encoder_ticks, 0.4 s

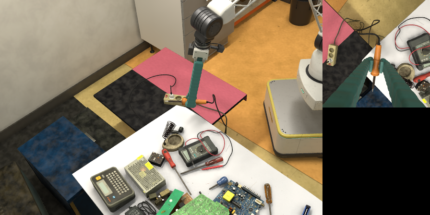R joints -35 27 79 -7 66 43, 843 489 132, 17 -2 -98, 10 100 0, 20. Torso joints 155. Camera 819 1597 1275, 10 -68 -73, -99 -4 -10
1652,2354,2952,1968,2801,2534,20,155

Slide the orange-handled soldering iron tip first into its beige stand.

1675,2344,2953,2015,2818,2293,0,155
